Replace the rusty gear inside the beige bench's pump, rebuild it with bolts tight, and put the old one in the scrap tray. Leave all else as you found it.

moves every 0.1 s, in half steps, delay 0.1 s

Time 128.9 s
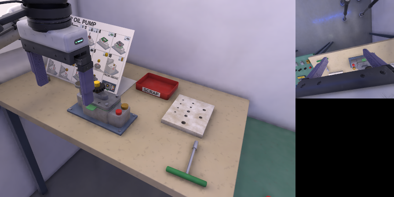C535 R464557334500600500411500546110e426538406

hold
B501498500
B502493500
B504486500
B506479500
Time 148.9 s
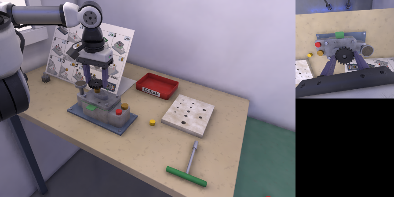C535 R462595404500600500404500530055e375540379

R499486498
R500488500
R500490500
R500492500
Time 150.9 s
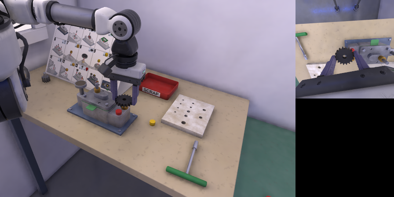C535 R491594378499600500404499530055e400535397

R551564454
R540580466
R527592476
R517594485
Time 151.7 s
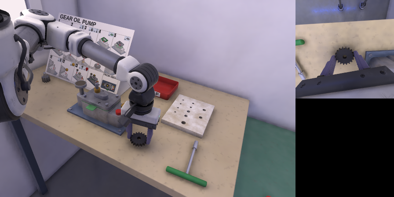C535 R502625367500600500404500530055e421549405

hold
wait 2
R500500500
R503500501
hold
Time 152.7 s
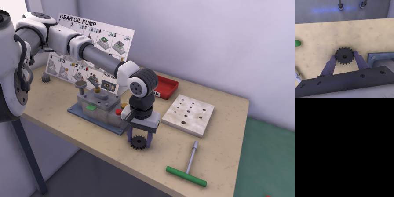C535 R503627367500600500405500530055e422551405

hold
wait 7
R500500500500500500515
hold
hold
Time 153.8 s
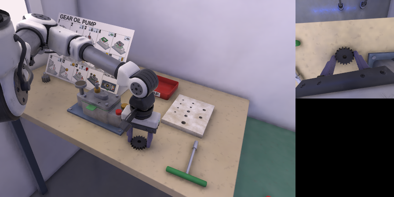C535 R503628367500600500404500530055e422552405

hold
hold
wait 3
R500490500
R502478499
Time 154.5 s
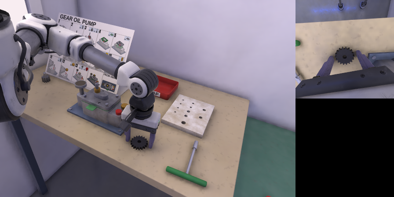C535 R503628367500600500404500530070e422552405

R502458499
R501440497
R496416500
R490400506500502500491
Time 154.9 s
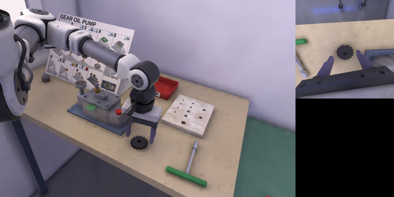C535 R503620367500600500404500530070e422547405

R474400523500504500500e458452486
R460412539498508501480
R448426549498512501500
R439436554500512500479
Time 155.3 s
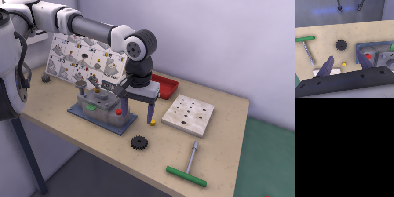C535 R498600371500600500405500532067e413538402

R432452561500510500500
R429468568500508500496
R425482573501508502500
R422490572501508502495
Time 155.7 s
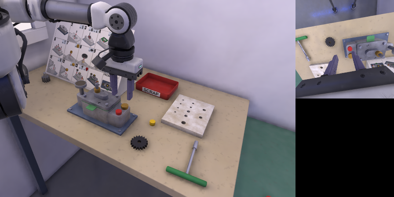C535 R485590383500600500408500539042e395534394

R418494572501506502500
R421498570500506500500e435522449
R433518558500506500500
R450542541
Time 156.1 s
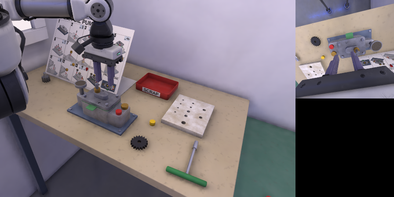C535 R471588396500600500410500543037e380537383

R473556521501502502500
R490560506501500502503
R497548499
R499532498500500500500
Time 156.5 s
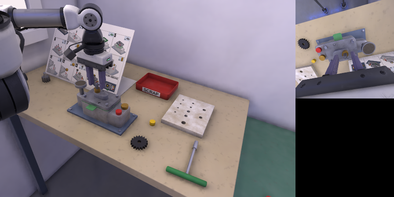C535 R462598403500600500411500546037e375543379

R500514500
R500506500500500500503
R500502500500500500503
R500500500500500500495
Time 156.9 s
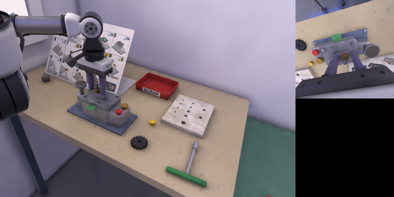C535 R462603403500600500411500546040e375545379

hold
hold
R500500500500500500464
hold
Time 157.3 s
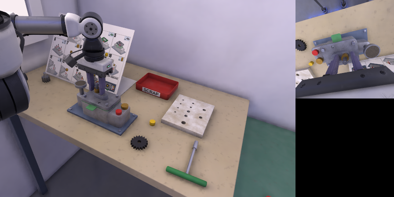C535 R462603403500600500411500546035e375546379

hold
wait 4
R501498502
R501494502
R501490502
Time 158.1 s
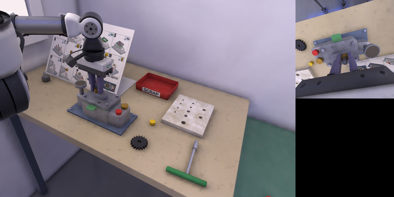C535 R462603403500600500411500546021e375545379

R501488502
R501488502
R501488502
R503488501
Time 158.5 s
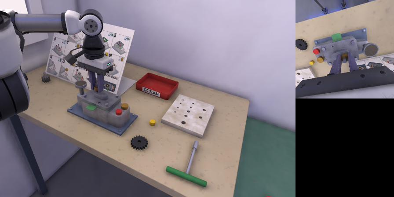C535 R462600403500600499411500546021e375544379

R503488501
R501488502
R501488502
R501488502
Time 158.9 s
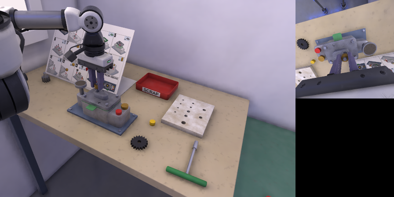C535 R462598403499600499411500546021e375543379

R501488502
R501490502
R501488502
R501488502
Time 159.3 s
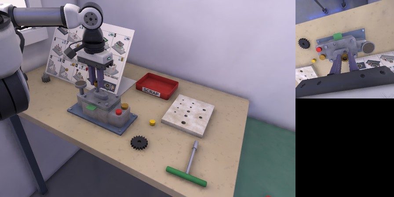C535 R462596403500600499411500546021e375542379

R501488502
R501488502
R500488500
R497490499
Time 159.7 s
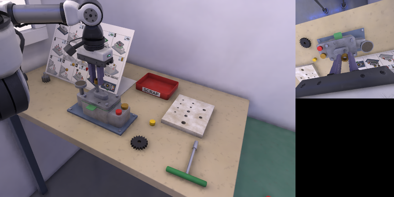C535 R463593404500600500411500546021e376541379

R497494499
R500496500
R500496500
hold
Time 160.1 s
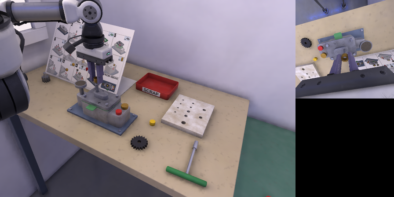C535 R462592404500600500411500546021e375540379

hold
hold
R502494499
R506486499
R524490490
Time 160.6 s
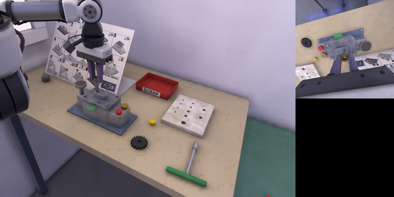C535 R462591404500600500411500546021e376540379

R548500479
R570508468
R582510461
R588510457
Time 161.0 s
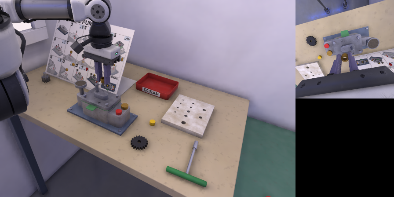C535 R471591400500600500411500546021e382538385

R592508455
R595510455e592500553
R593514456
R585528459
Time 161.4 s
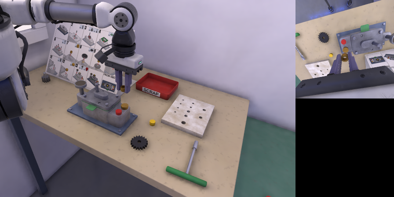C535 R489592391499600500411500546021e399537396

R574544463502500499500
R558566471
R543582478
R525594487
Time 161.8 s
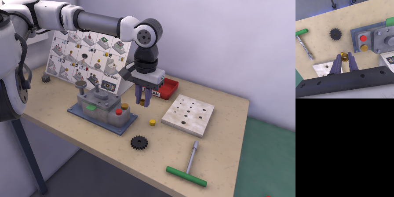C535 R505601384499600500411499546021e417540403

R512598493
R504586495e507552500
R502568496
R502546499
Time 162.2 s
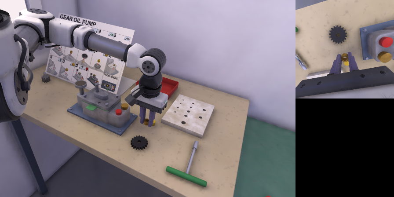C535 R508620382500600500411499546021e422550405

R500528500
R500512500
hold
hold
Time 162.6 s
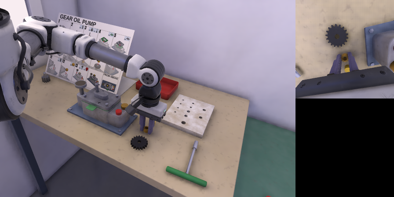C535 R509627381500600500411500546021e422553404

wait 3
R500500500
R500502500
hold
R502504499
hold
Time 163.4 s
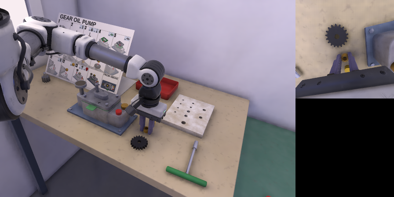C535 R508628381500600500411500546021e422554404

hold
R500502500
hold
R500504500
R499504498
R500500500
hold
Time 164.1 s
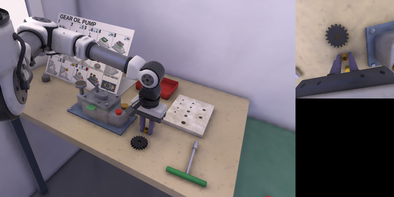C535 R509628381500600500411500546021e423554404

R500500500
hold
hold
hold
R500500500500500500515
R500500500500500500513
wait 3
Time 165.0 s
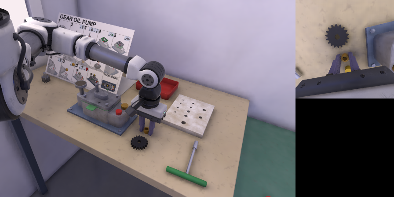C535 R509628381500600500411500546032e423554404

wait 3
R500490500
R502478499
R502458499
R504446495
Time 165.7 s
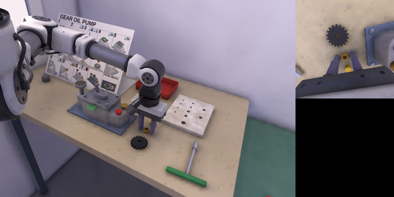C535 R509626381500600500411500546034e423553405

R522444482508500495500
R541452463520500490503
R557464448528500485500
R564474444533500482500e594482507
